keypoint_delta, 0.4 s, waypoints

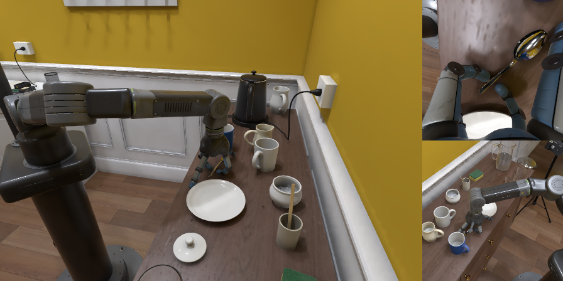R 10 502 659, 0 100 0, 78 0 -62, 19, tips 0 -17 132, 115 0 129, 0 18 132, -114 0 129. Camera 500, 0 50 87, 100 0 0

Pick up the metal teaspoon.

R500501500508500493491500506t500506500i500500500m500494501r500500500
